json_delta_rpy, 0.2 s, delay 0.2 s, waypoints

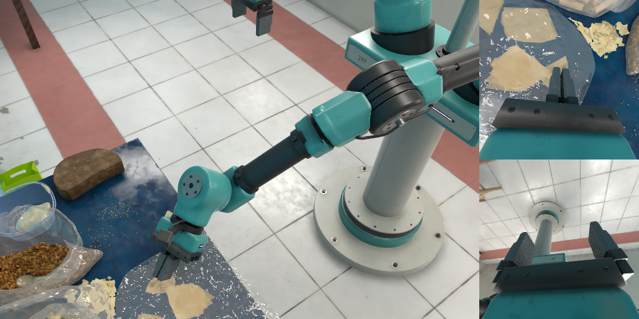R 495 -264 978, 0 0 -100, 0 -100 0, 94. L 960 103 744, 72 28 -64, 37 -93 0, 2. Camera 1045 512 1521, -37 -55 -75, -83 56 0

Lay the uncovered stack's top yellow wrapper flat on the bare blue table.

{"right": {"position": {"x": 0.1, "y": 0.0, "z": 0.0}}, "left": {"position": {"x": -0.1, "y": 0.0, "z": 4.1}, "rotation": {"roll": 0.4, "pitch": 0.0, "yaw": -0.5}, "grip": 0.05}}
